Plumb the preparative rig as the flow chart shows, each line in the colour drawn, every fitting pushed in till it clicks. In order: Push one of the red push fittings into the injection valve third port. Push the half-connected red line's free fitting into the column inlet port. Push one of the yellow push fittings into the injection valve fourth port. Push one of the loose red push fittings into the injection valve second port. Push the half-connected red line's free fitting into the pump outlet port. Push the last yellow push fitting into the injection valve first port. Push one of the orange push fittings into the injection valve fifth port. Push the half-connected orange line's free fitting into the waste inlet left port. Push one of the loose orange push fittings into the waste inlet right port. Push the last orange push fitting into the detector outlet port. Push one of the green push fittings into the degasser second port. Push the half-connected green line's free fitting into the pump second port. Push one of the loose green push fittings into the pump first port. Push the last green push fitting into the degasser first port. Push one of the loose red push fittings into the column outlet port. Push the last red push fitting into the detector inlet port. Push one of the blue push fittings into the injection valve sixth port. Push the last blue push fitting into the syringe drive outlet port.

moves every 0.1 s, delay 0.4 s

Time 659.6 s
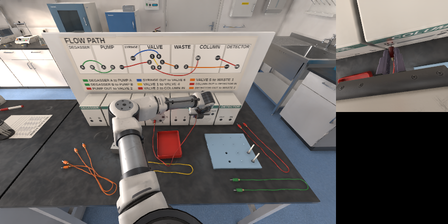C541 R541641404499587549600500502011e465574331 E500541

R500500501
R500500500
hold
hold
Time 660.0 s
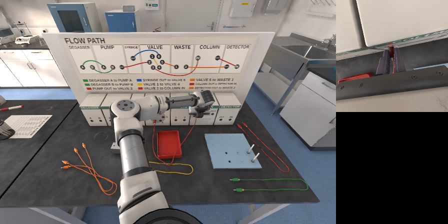C541 R542641405499588548600500502011e466574331 E500541

R500500501500500500515
hold
hold
hold
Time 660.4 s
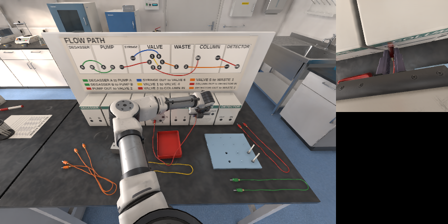C541 R541641405499587550600500502011e465574331 E500541

hold
hold
R500498498
R500490494
R500482487e494485496
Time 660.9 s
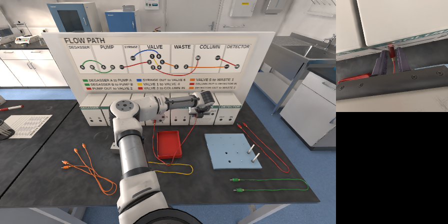C541 R541641405499587550600500502026e465574331 E500541

R498480476500495500500
R494484466500490499500
R482493464500486499500
R469499467500483498500e477492487
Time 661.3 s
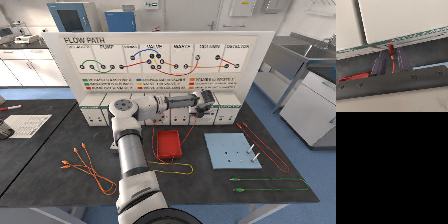C541 R542637403499587550600500502026e464572330 E500541

R461503470500481498500
R459504472500480498500
R457505473500480498500e472500482
R456504475500480499500e473498481
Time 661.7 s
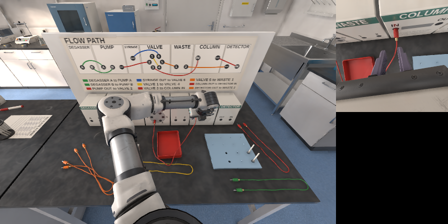C541 R535633389492586550598498520026e457567326 E500541

R455504475501481499500e473498479
R456504475501481499500e473500478
R456504474501481499500e474501477
R457504474500480498500e475502476
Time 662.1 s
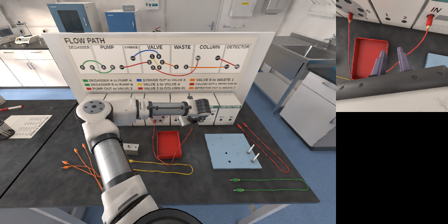C541 R518635378481586547589495546026e446567319 E500541

R458504474501480498500e475501474
R458504474501481499500e476501473
R457504474501481500500e477501472
R457504475501481499500e478501470
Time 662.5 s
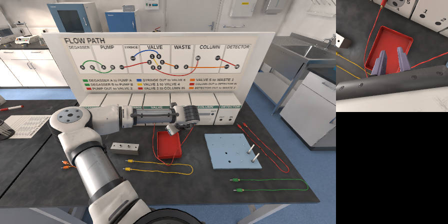C541 R500637367471586541573492568026e435567309 E500541

R457505475501481499500e478501468
R458507474501481499500e479503467
R459511475502481500500e483506470
R461517476502481500500e484509471
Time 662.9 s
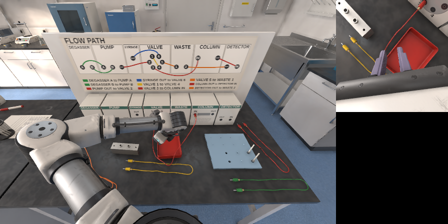C541 R483638357462586534552489585026e426567297 E500541

R466523480502482500500e489513478
R473527483501483500500e492516485
R481526488501486500500e495515492
R487521492501490500500
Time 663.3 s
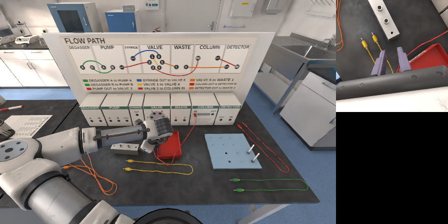C541 R466643346455586525528486595026e418570284 E500541

R493513495500494500500
R498506498500498500500
hold
hold
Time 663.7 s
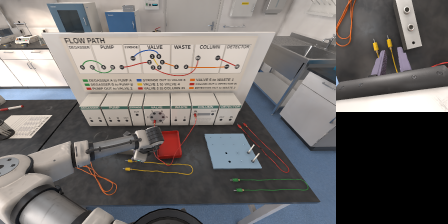C541 R457653341451586518508484598026e416577280 E500541

R496508502500500500494
R492516504
R489521505
R489520504500501500504
